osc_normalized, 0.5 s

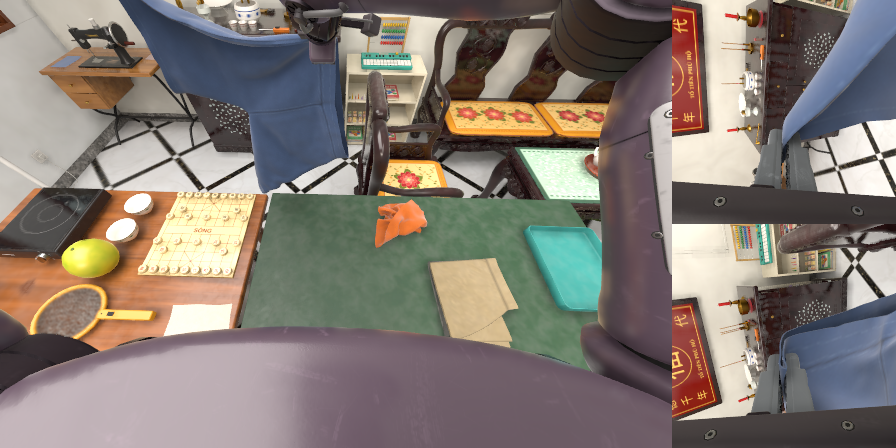R 741 50 1410, 88 0 -47, -47 0 -88, 3. L 743 480 1513, 88 0 -47, -47 0 -88, 4. Base. Head 2 58. Camera 128 6 1611, 53 2 -85, 4 -100 0

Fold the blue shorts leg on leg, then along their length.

[0.015, -0.054, -0.083, -0.001, -0.009, 0.001, 0.99, 0.015, -0.056, -0.073, 0.000, -0.011, -0.001, 0.89, 0.000, 0.000, 0.000, 0.000, 0.000]
